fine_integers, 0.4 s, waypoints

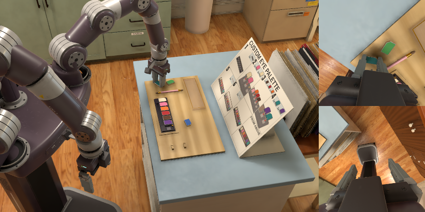R 324 -131 247, 0 0 -100, 0 -100 0, 94. L 261 537 27, 0 0 -100, 93 -37 0, 33. Base. Camera 702 -605 1153, -25 64 -73, 93 36 0
32414,-13103,24658,31405,3,-27,9400,26132,53749,2675,26037,17556,-73,3297,0,0,0

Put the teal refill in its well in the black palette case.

32403,-13107,24658,31417,2,-44,9400,26467,53073,4928,25884,17783,-77,45,-3,1,0
